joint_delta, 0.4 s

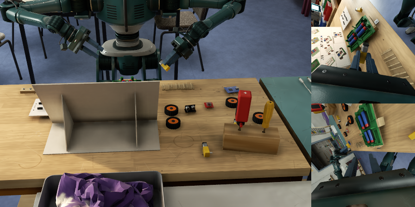R joints 78 76 -81 132 -61 45 -126, 349 -122 192, 9 80 -59, -17 -57 -80, 34. L joints 83 83 -96 130 -68 38 -111, 373 177 140, 24 -72 -64, -51 47 -72, 18. Torso joints 406. Base. Camera 1807 39 844, -84 5 -54, 6 100 0

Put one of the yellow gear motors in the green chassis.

R420469522473620414329498 L468439494487696391243494
